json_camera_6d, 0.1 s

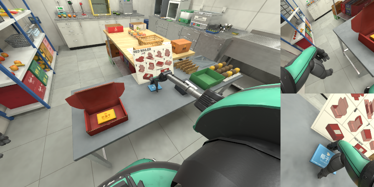R 128 -61 850, 0 70 72, -34 -67 66, 96, tips 15 -12 123, 21 104 125, 4 106 125, -12 106 122, -28 104 103. L -518 205 348, 15 62 77, 46 64 -61, 36, tips 15 -21 124, 21 -72 125, 4 -73 125, -13 -73 122, -27 -75 110. Base. Head -28 44. Camera 590, 3 -68 -73
{"right": {"position": [0.128, -0.061, 0.850], "rotation": [-0.941, 0.239, -0.239, -0.338, -0.675, 0.656], "gripper": 0.096, "thumb": [0.015, -0.012, 0.123], "index": [0.021, 0.104, 0.125], "middle": [0.004, 0.106, 0.125], "ring": [-0.012, 0.106, 0.122], "little": [-0.028, 0.104, 0.103]}, "left": {"position": [-0.518, 0.205, 0.348], "rotation": [0.875, -0.445, 0.192, 0.461, 0.643, -0.612], "gripper": 0.036, "thumb": [0.015, -0.021, 0.124], "index": [0.021, -0.072, 0.125], "middle": [0.004, -0.073, 0.125], "ring": [-0.013, -0.073, 0.122], "little": [-0.027, -0.075, 0.110]}, "base": [0.000, 0.000, 0.000], "head": [-0.481, 0.765]}

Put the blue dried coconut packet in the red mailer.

{"right": {"position": [0.128, -0.060, 0.851], "rotation": [-0.941, 0.239, -0.240, -0.339, -0.670, 0.661], "gripper": 0.090, "thumb": [0.015, -0.007, 0.124], "index": [0.021, 0.099, 0.126], "middle": [0.004, 0.100, 0.125], "ring": [-0.012, 0.102, 0.122], "little": [-0.028, 0.101, 0.104]}, "left": {"position": [-0.519, 0.205, 0.348], "rotation": [0.875, -0.445, 0.192, 0.461, 0.643, -0.612], "gripper": 0.036, "thumb": [0.015, -0.021, 0.124], "index": [0.021, -0.072, 0.125], "middle": [0.004, -0.072, 0.126], "ring": [-0.014, -0.074, 0.122], "little": [-0.027, -0.075, 0.110]}, "base": [0.000, 0.000, 0.000], "head": [-0.481, 0.765]}
